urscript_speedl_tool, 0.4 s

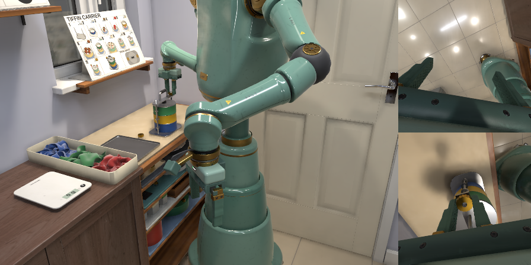R -157 512 1714, 0 100 0, 86 0 -50, 27. L 1 480 677, 0 100 0, -41 0 91, 110. Base. Camera 1489, -1 40 92, 100 3 0

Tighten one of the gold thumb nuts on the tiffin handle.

speedl(in_tool([0.000, 0.000, 0.000, 0.00, 0.00, 0.01]), a=5) # right
rq_move(160) # right
speedl(in_tool([0.000, 0.000, 0.000, 0.00, 0.00, 0.00]), a=5) # left
rq_move(0) # left
set_base([0.000, 0.000, 0.000])
